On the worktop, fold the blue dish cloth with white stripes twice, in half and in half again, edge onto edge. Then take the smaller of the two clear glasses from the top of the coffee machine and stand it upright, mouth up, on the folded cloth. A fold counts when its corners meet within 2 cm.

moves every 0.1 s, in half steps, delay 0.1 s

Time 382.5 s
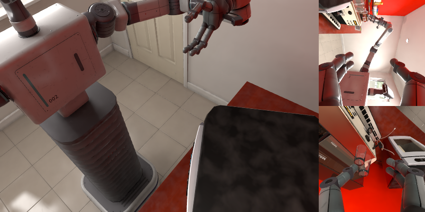C552 R463607234537593495516498599066t500458646i512541647m488541647e361592279 L510590378435504424498400496085t500552645i512450647m488449647e505628497

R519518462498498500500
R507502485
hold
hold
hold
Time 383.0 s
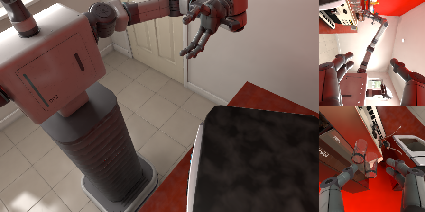C552 R466611227537593495515499599066t500458646i512541647m488541647e371594281 L509590377435500424500400500085t500552645i512450647m488449647e504629497

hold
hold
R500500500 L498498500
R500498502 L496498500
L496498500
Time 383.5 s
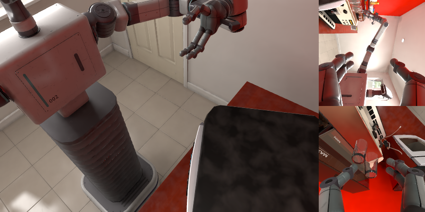C552 R467612227537593495515499599066t500458646i512541647m488541647e371594281 L509591376435500424500400499085t500552645i512450647m488449647e505629497

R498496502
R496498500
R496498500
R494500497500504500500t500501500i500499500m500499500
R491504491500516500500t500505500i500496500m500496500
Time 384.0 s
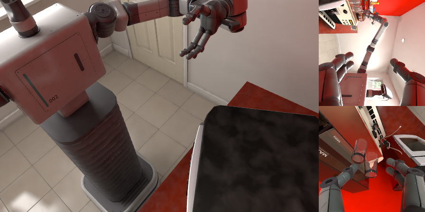C552 R467612227537593495515499599066t500458646i512541647m488541647e371594281 L509591376435500424500400499085t500552645i512450647m488449647e505629497

R489510485500526500500t500502500i500498500m500498500
R488514481498534500500t500504500i500497500m500497500
R488516479498538500500t500500499i500499500m500499500
R488518477500538500500t500499500
R488516479500534500500t500499500e500500500
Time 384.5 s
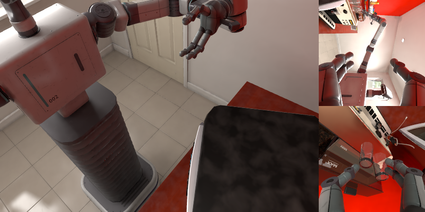C552 R465616222534593485541500591059t500462645i512538647m488538647e369595280 L509591376435500424500400500085t500552645i512450647m488449647e505629497

R490512483500528500500
R493506491498518500500
R494504497
R496500500500502500500
hold
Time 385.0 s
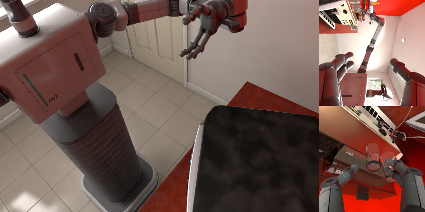C552 R464619218530593479557501582060t500461645i512538647m488538647e368596279 L509591376435500424500400500085t500552645i512450647m488449647e505629497

hold
R496496502
hold
R494494503
hold
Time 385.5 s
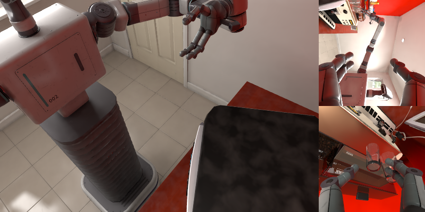C552 R464618218530593479557500582060t500461645i512538647m488538647e368596279 L509591376435500424500400499085t500552645i512450647m488449647e505629497

R494496503
hold
hold
R502512498
R507526493
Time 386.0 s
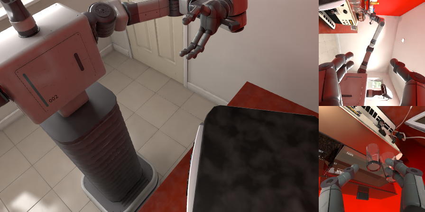C552 R463618218530593479557500582060t500461645i512538647m488538647e368596279 L509591376435500424500400500085t500552645i512450647m488449647e505629497

R511532493
R512530495
R510528495
R505526493
R502514496
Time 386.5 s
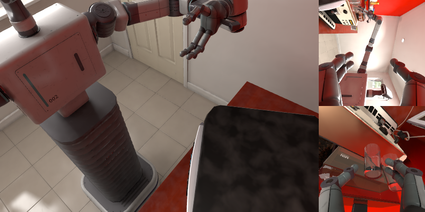C552 R467627216530593479557500582060t500461645i512538647m488538647e370599279 L509591376435500424500400499085t500552645i512450647m488449647e505629497

hold
hold
hold
Rt500505500i500495500m500495500
R496498500
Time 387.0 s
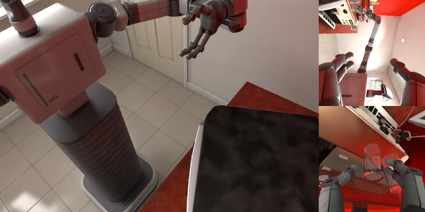C552 R467628216530593479557500582060t500461645i512538647m488538647e371600279 L509591376435500424500400500085t500552645i512450647m488449647e505629497

Rt500505500i500495500m500495500
Rt500505500i500495500m500495500
Rt500505500i500495500m500495500
Rt500505500i500495500m500495500
Rt500505500i500499500m500495500
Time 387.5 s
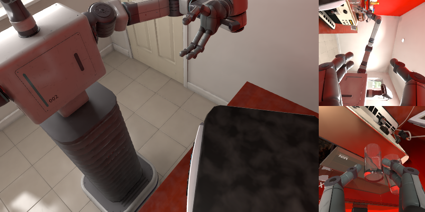C552 R467628216530593479557500582044t500469645i512531647m488530647e371600279 L509591376435500424500400499085t500552645i512450647m488449647e505629497

Rt500505500m500495500
Rt500505500m500495500
Rt500503499i500497499m500497499
Rt500510497i500491498m500491498
Rt500516494i500486496m500486495
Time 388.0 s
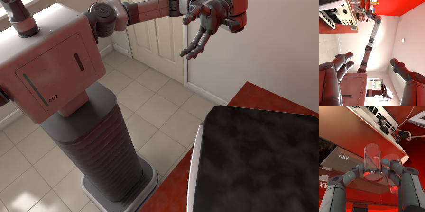C552 R467628216530593479557500582038t500473646i512529646m488527647e371600279 L509591376435500424500400500085t500552645i512450647m488449647e505629497

Rt500519493i500485496m500484495
Rt500519493i500485496m500484495
Rt500515496i500488498m500488497
hold
hold
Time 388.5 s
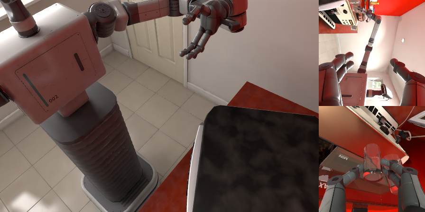C552 R467628216530593479557500582035t500474645i512528646m488526646e371600279 L509591376435500424500400500085t500552645i512450647m488449647e505629497

R494478505t500515495
R493456507500500498500
R482436518504500496500t500516495m500486497
R469428531507500493500t500515495m500487497e474472500
R454412542513500489500t500517494i500487496m500486496e456470498
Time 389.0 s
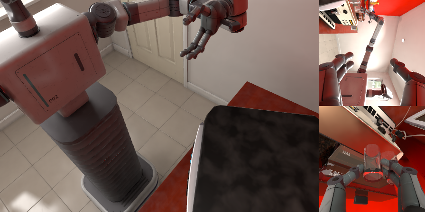C552 R465619218532593480557498582035t500474645i512528647m488526647e370597279 L509591376435500424500400499085t500552645i512450647m488449647e505629497

R444402551517500486500t500519493i500485496m500484495e451474496
R450408571522500482500t500521492i500483495m500482494e443484495
R464424592526500478500e441494491
R488452606532500475500e445510491
R508474614535498471500e447522491
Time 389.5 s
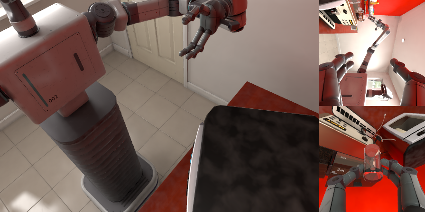C552 R455598237547588496555474580035t500475645i512527646m488526647e354592278 L509591376435500424500400500085t500552645i512450647m488449647e504629497

R521488619535498471500e453530490
R523492622535500471500e453530492
R521488623535500471500
R519488623535500471500
R519490625535498471500 L489496495
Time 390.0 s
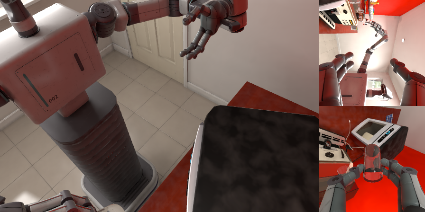C552 R461595268568571521543439566035t500475645i512527646m488526646e340599276 L509591376435500424500400499085t500552645i512450647m488449647e505629496

R522494629537498470500e464526499 L485496485
R524496626537500470500 L478498478
R527496624535500471500 L475498472
R527496624535500469500 L471498471
R525494622533500469500 L467496469
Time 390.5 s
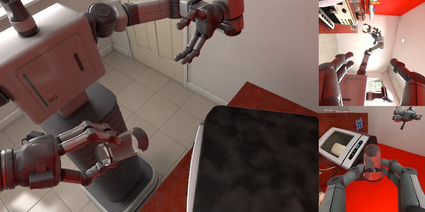C552 R469593301582542538524413543035t500475645i512527646m488526646e332606275 L505591371435500424500400499085t500552645i512450647m488449647e506631494

R525496618533500471500e502510498 L467498471
R526498612532500473500e516496499 L471498472498498500500
R521496595526498478500e518488498 L480500478
R510498569519498484500e522506496 L487500485
R507498556515498487500e531538491 L489498489
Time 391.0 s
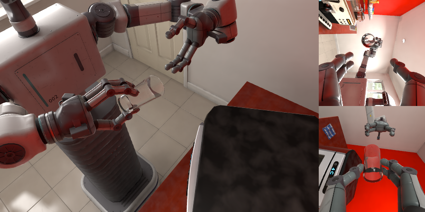C552 R476592329589511545503402519035t500475645i512527646m488526646e333607275 L499591364435500424500400500085t500552645i512450647m488449647e508632489

R507502554513498487500 L489500489
R506496548513500487500 L489498489
R504494540511500489500 L487496489
R502494524507500493500 L489496493
R497494512504500496500
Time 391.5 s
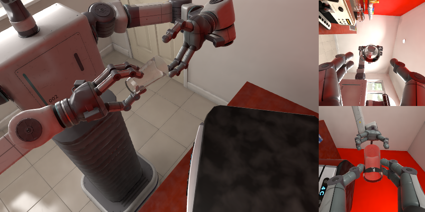C552 R478592341589498546494401508035t500475645i512527646m488526646e344623273 L496591361435500424500400500085t500552645i512450647m488449647e509633487

hold
R496496500
hold
hold
R498498498
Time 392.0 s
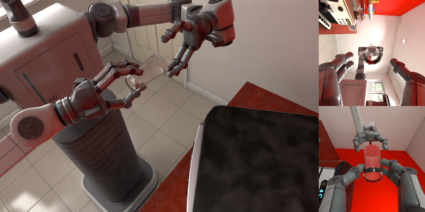C552 R478591342589496546492401507035t500475645i512527646m488526646e346626273 L496591361435500424500400500085t500552645i512450647m488449647e509633487

R498500498
hold
hold
hold
L485496487
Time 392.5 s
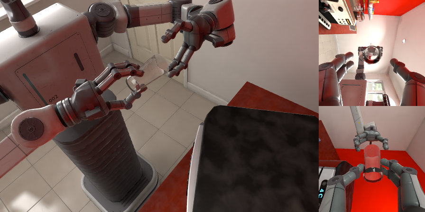C552 R478592341589496546493401507035t500475645i512527646m488526646e346626273 L496591361435500424500400500085t500552645i512450647m488449647e509633487

L473494472
L469494465
L471494465
L471496467
L471496472
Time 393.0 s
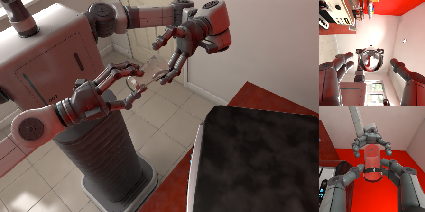C552 R478592341589496546493401507035t500475645i512527646m488526646e346626273 L490590353435500424500400500085t500552645i512450647m488449647e510634481

L483496486e505496486
Le502494498
L498498502
hold
hold
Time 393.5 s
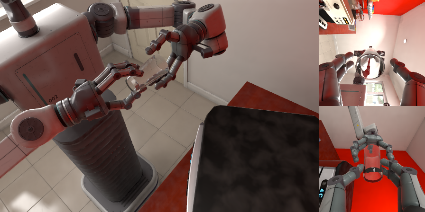C552 R478592341589496546492401507035t500475645i512527646m488526646e346626273 L488590350435500424500400500085t500552645i512450647m488449647e511633478

hold
hold
L496496502
hold
hold
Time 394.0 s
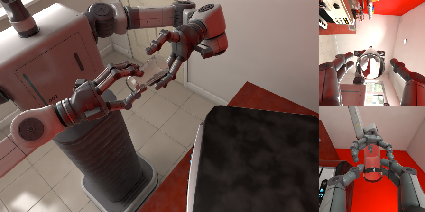C552 R478592341589496546493401507035t500475645i512527646m488526646e346626273 L488590350435500424500400500085t500552645i512450647m488449647e511633478

hold
Lt500493500i500505500m500504500
hold
Li500505500m500504500
Lt500499500i500505500m500504500
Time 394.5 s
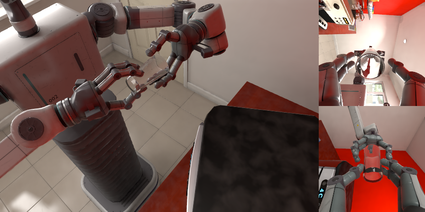C552 R478592341589496546493401507035t500475645i512527646m488526646e346626273 L488590350435500424500400500076t500546645i512454647m488452647e511633478

Li500505500m500504500
Lt500499500i500505500m500504500
Lt500497500i500505500m500505500
Lt500495500i500505500m500505500
Lt500495500i500505500m500505500
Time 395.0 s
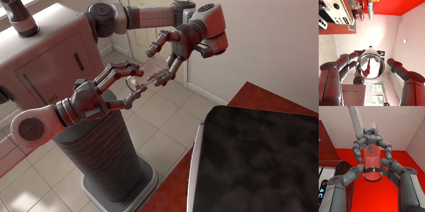C552 R478592341589496546493401507035t500475645i512527646m488526646e346626273 L488590350435500424500400500067t500544645i512461647m488458647e511633478

Lt500495500i500505500m500505500
Lt500495500i500505500m500505500
Lt500495500i500505500m500505500
Lt500495500i500505500m500505500
Lt500495500i500505500m500505500
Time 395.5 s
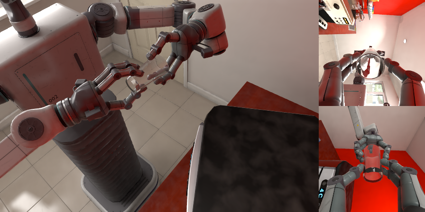C552 R478592341589496546492401507035t500475645i512527646m488526646e346626273 L488590350435500424500400500052t500536645i512467647m488465647e511633478

Lt500495500i500500499m500506500
Lt500495500i500499500m500506500
Lt500495500m500501500
Lt500499500m500502499
Lt500493498i500507499m500508498
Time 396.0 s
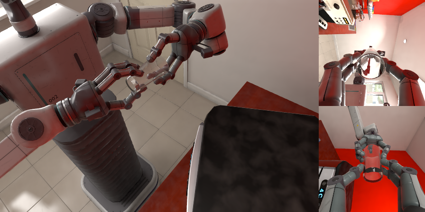C552 R478592341589496546492401507035t500475645i512527646m488526646e346626273 L488590350435500424500400500045t500530646i512467647m488469647e511633478

Lt500485495i500513497m500516496
Lt500479493i500518496m500520495
Li500516496
Lt500479493i500517496m500520495
Lm500519495
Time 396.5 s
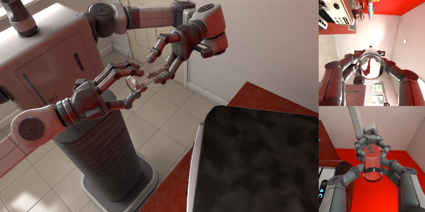C552 R478592341589496546492401507035t500475645i512527646m488526646e346626273 L488590350435500424500400500041t500528645i512470646m488471647e511633478

hold
hold
hold
hold
L496496502
